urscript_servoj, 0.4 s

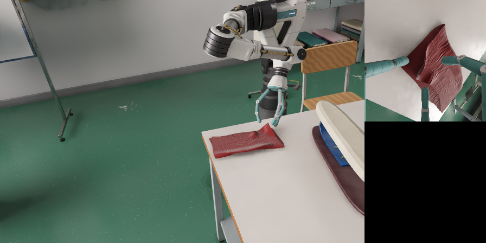R joints 102 35 -117 136 -126 102 -10, 429 -209 52, 48 -41 -77, 25 -78 57, 68, tips 0 -41 200, 35 20 200, -35 20 200. Torso joints 279. Base. Camera 1452 -664 787, -84 7 -53, 16 98 -13
servoj([1.7838, 0.6105, -2.0351, 2.3701, -2.2074, 1.7848, -0.1807])
rq_move(155)
set_thumb([0.000, -0.041, 0.200])
set_index([0.035, 0.020, 0.200])
set_middle([-0.035, 0.020, 0.200])
set_torso([0.279])
set_base([0.000, 0.000, 0.0000])

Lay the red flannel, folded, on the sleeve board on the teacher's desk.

servoj([1.9619, 0.9035, -1.9150, 2.2787, -1.8678, 1.5806, -0.5208])
rq_move(150)
set_thumb([0.000, -0.042, 0.200])
set_index([0.037, 0.021, 0.200])
set_middle([-0.037, 0.021, 0.199])
set_base([0.000, 0.000, 0.0003])
